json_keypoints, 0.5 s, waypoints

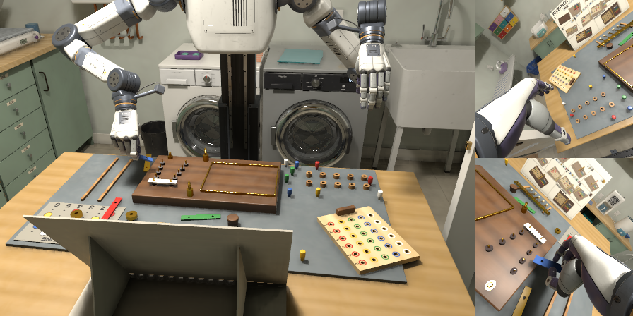R 436 -237 938, -1 5 -100, 98 20 0, 5, tips 18 32 107, 18 60 108, 6 45 64, -10 43 57, -22 41 52. L 368 388 1112, 0 0 -100, -100 0 0, 96, tips 15 12 123, 21 -106 124, 4 -106 125, -13 -107 122, -28 -104 102. Base. Camera 1418 181 1490, -87 -11 -48, -12 99 -2
{"right": {"points": [437.1, -243.2, 1057.3, 423.4, -239.2, 937.5, 448.0, -234.2, 937.5], "thumb": [17.7, 32.1, 106.7], "index": [18.3, 59.7, 107.6], "middle": [6.5, 44.6, 64.1], "ring": [-9.8, 42.5, 57.4], "little": [-21.8, 41.4, 51.9]}, "left": {"points": [367.7, 387.5, 1232.2, 309.7, 387.7, 1112.2, 425.7, 387.6, 1112.2], "thumb": [15.0, 12.0, 123.1], "index": [21.1, -105.7, 124.2], "middle": [4.0, -106.2, 125.3], "ring": [-12.6, -106.9, 121.5], "little": [-28.2, -104.4, 102.2]}, "base": [0.0, 0.0, 0.000]}

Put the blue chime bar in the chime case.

{"right": {"points": [466.2, -171.0, 1049.6, 455.7, -162.4, 930.0, 475.7, -162.3, 929.9], "thumb": [17.6, 34.6, 104.8], "index": [18.8, 56.0, 105.7], "middle": [6.5, 44.7, 64.0], "ring": [-9.9, 42.3, 57.3], "little": [-21.5, 41.4, 51.8]}, "left": {"points": [367.6, 387.8, 1232.0, 309.8, 387.8, 1111.9, 425.8, 387.7, 1112.0]}}
